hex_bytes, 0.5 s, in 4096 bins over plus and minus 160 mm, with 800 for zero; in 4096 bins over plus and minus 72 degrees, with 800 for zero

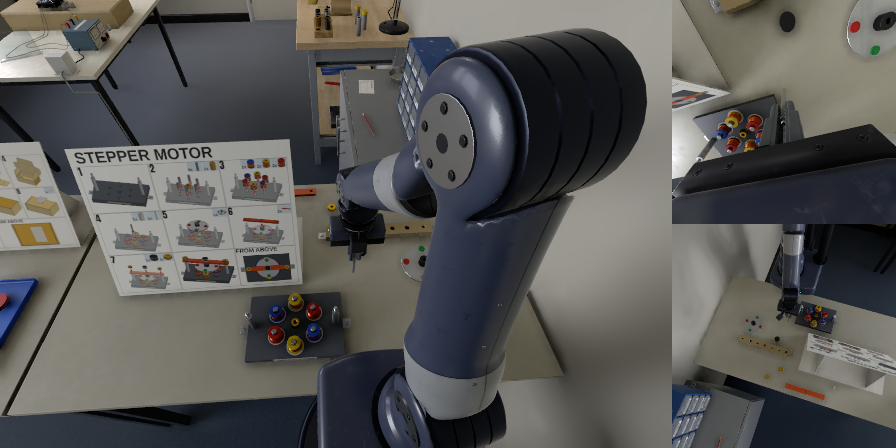R 43 600 365, 1 100 0, 100 -1 7, 7. Base. Head -3 53. Camera 758, 0 80 60, 100 0 0

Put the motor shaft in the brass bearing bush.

4C33717A8800800800FFF800800800800800
